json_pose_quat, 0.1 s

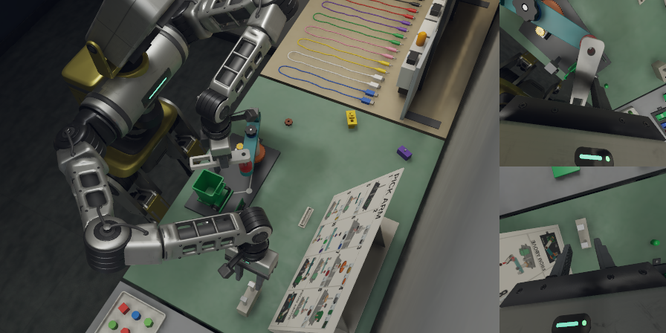R 494 -261 133, 0 -26 -97, -100 -1 0, 42. L 296 -27 204, 0 0 -100, 59 -81 0, 31. Base. Camera 739 -546 1231, -31 43 -85, 88 48 -7
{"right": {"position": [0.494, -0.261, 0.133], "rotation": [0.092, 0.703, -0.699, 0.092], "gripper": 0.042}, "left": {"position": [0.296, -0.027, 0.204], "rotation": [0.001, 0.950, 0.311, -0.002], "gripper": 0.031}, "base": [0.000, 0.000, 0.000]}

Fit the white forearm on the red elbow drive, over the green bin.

{"right": {"position": [0.493, -0.261, 0.133]}, "left": {"position": [0.298, -0.026, 0.195], "rotation": [0.001, 0.951, 0.311, -0.002], "gripper": 0.000}}
